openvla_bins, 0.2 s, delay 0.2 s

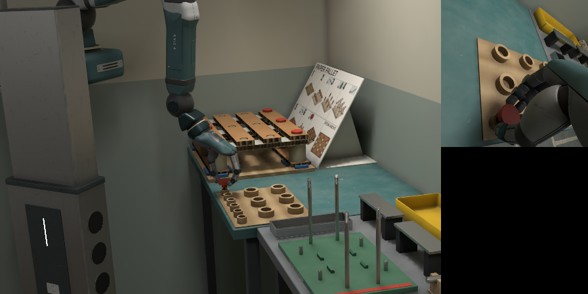R 11 87 1737, 6 97 25, 89 7 -46, 28, tips 15 25 124, 21 68 125, 4 68 125. Base. Camera 563, -6 -97 -25

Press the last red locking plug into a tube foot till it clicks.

125 92 151 127 113 124 33 128 130 128 128 127 128 128 128 128 128 128 128
